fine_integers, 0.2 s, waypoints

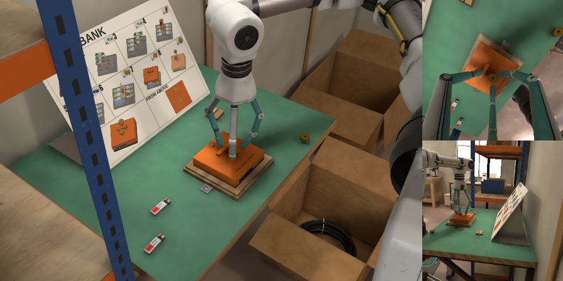R 440 -210 920, 0 1 -100, -100 7 0, 42, tips 0 -34 201, 21 12 199, -21 12 199. Camera 95 429 1582, 40 -63 -66, -85 -53 -1
44019,-20953,92027,-21459,22918,81,4153,0,-3400,20119,2051,1168,19894,-2063,1207,19916

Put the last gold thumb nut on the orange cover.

44028,-20961,92730,-21470,22912,79,3685,0,-2500,19919,2076,1194,19903,-2151,1214,19916
